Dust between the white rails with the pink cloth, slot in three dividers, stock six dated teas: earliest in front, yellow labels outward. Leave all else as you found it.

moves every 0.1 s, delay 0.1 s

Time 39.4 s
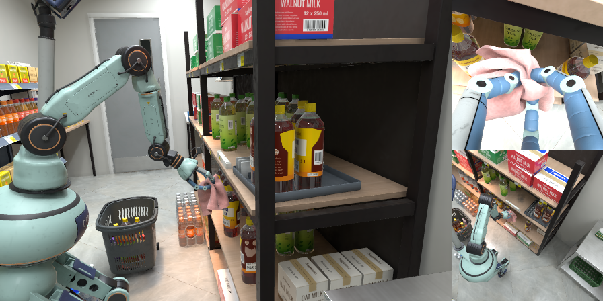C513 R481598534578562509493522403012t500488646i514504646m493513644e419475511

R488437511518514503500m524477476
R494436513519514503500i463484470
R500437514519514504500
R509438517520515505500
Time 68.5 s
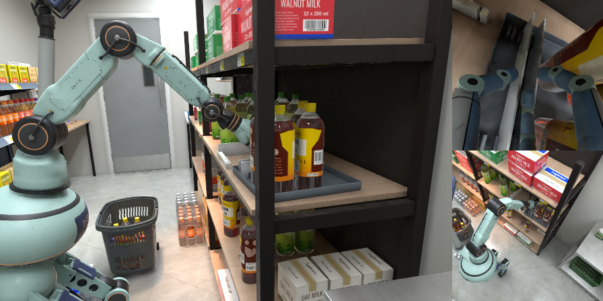C513 R542557496581558509511500401028t500478647i519511647m481511647e425466480

R509518502
R507516501
R505511500
R502506500
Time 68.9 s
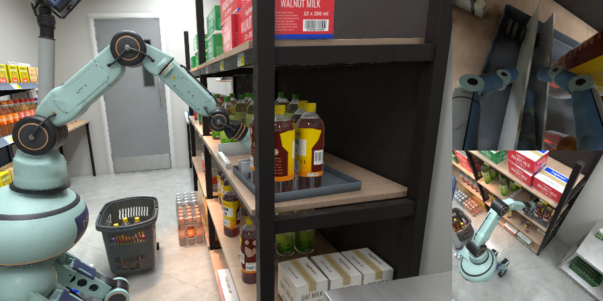C513 R546565497581558509511500401028t500478647i519511647m481511647e430473481

hold
hold
hold
Rt500506500i496497500m505498500
hold
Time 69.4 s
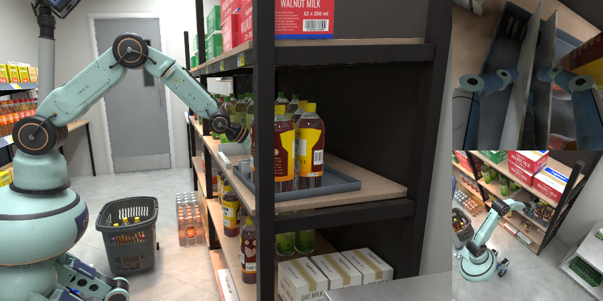C513 R547567497581558509511500401028t500478647i519511647m481510647e431474481

Rt500506500i495497500
Rt500506500i495497500m505498500
Rt500506500i495498500m505498500
Rt500506500i495497500m505498500
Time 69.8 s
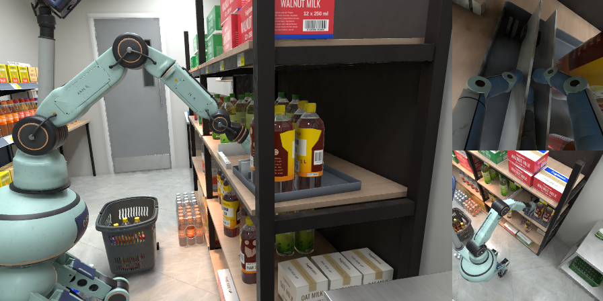C513 R547567497581558509511500401015t500486647i514508647m486508647e431474481

Rt500501500i495497500m505497500
Rt500500499i495497500m505497500
Ri495497500m505497500
Ri494497499m506496499
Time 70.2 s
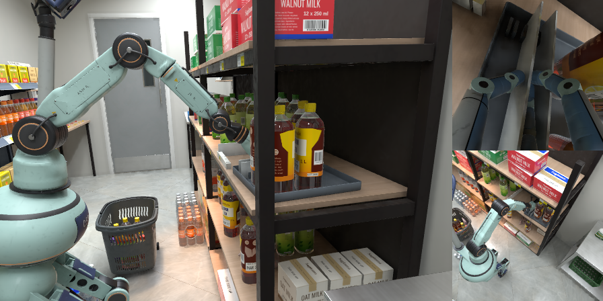C513 R547567497581558509511500401007t500487647i509505647m491506647e431474481

Rt500507497i493496496m507495496
Rt500519490i480489485m519488485
R500499500t500528482i470483471m530482471
R500497500t500529481i468481468m532481468
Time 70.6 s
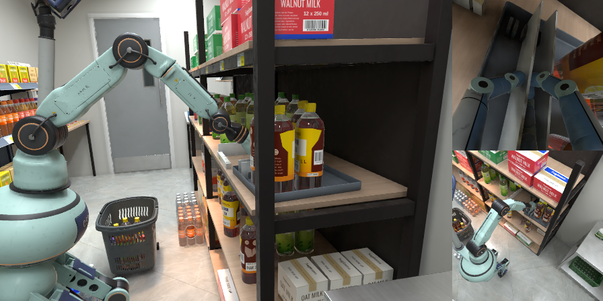C513 R547567497581558509511500401000t500489646i505503646m494504646e431474481

R500492500t500528481
R500487500
R499481499
R497476500
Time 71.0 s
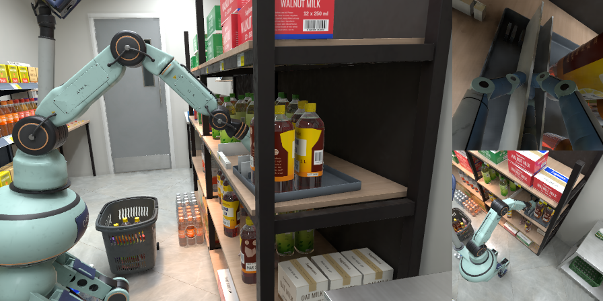C513 R547563497581558509511500401000t500490646i505503646m495504646e430472481

R495478506
R491487518
R488495530
R487499537
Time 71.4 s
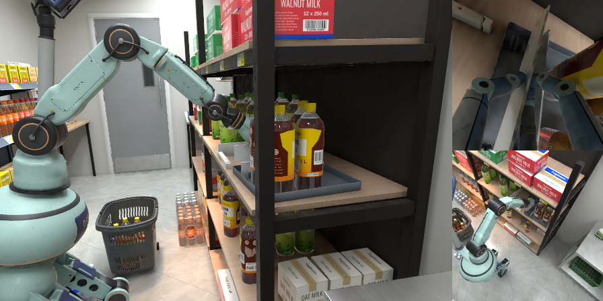C513 R544555502581558509511500401000t500490646i505503645m495504646e425467482

R486501543
R485502547
R484504550
R484504550
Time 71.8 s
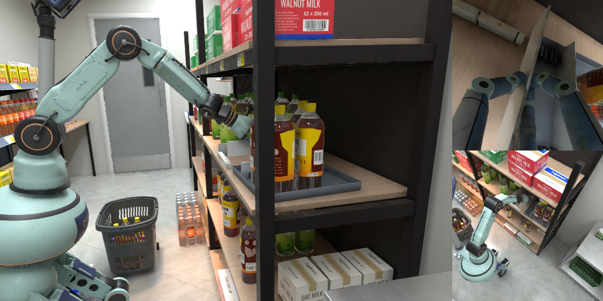C513 R538555522581558509511500401000t500490646i505503645m495504646e423467489

R484504549
R486505544
R490505534
R494503521
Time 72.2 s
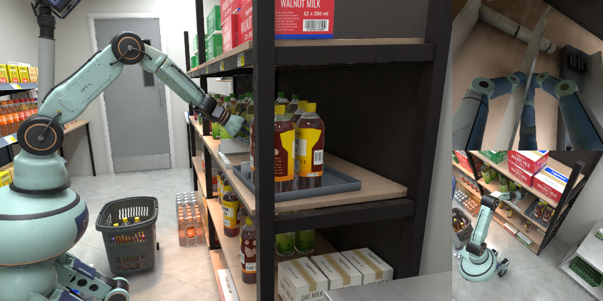C513 R531558542581558509511500401000t500490646i505503645m495503646e421469499

R497502510
R499500504
hold
hold
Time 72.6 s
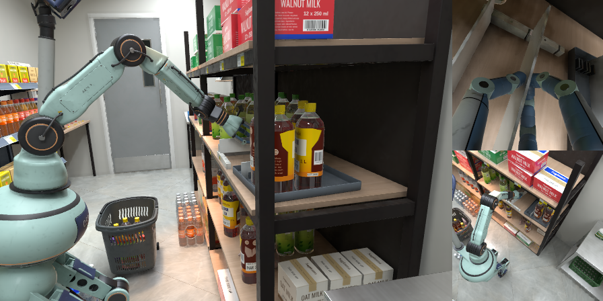C513 R530558546581558509511500401000t500490646i505503645m495503646e421471502

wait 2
R501500500499499501500
R503501499499497502500
R504502499500496502500
R502502499500497502500
